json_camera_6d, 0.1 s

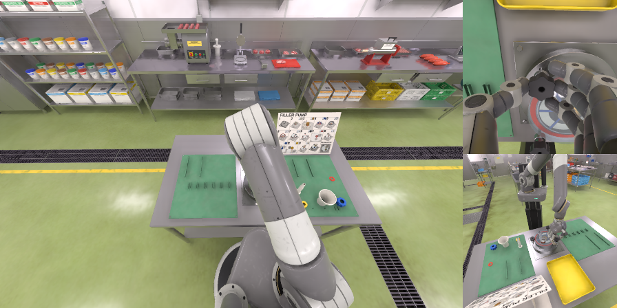R 123 65 948, 0 61 80, 100 2 -2, 32, tips 0 -26 175, 30 20 177, 0 29 179, -30 19 176. Base. Camera 911, 0 -60 -80
{"arm": {"position": [0.123, 0.065, 0.948], "rotation": [0.024, -0.796, 0.605, 1.000, 0.018, -0.017], "gripper": 0.032, "thumb": [0.000, -0.026, 0.175], "index": [0.030, 0.020, 0.177], "middle": [0.000, 0.029, 0.179], "ring": [-0.030, 0.019, 0.176]}, "base": [0.000, 0.000, 0.000]}

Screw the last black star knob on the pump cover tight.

{"arm": {"position": [0.124, 0.065, 0.948], "rotation": [0.405, -0.727, 0.554, 0.914, 0.321, -0.247], "gripper": 0.017, "thumb": [0.000, -0.018, 0.173], "index": [0.030, 0.020, 0.177], "middle": [0.000, 0.019, 0.176], "ring": [-0.030, 0.019, 0.176]}, "base": [0.000, 0.000, 0.000]}
